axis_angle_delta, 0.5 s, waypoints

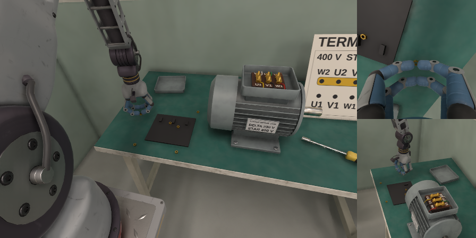R 750 125 37, 1 0 -100, -42 91 0, 5, tips 18 -11 130, 18 10 130, -18 7 129, -18 -6 129. Base. Camera 225 -214 535, 70 23 -68, 25 -96 -7

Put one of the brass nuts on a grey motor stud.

position: 0.5 -4.7 13.5; rotation: 0.01 0.04 -1.00 8.5; gripper: 0.0; thumb: 0.0 0.4 -0.2; index: 0.0 -0.4 -0.2; middle: 0.0 -0.4 -0.2; ring: 0.0 0.3 -0.2
base: 0.0 0.0 0.0
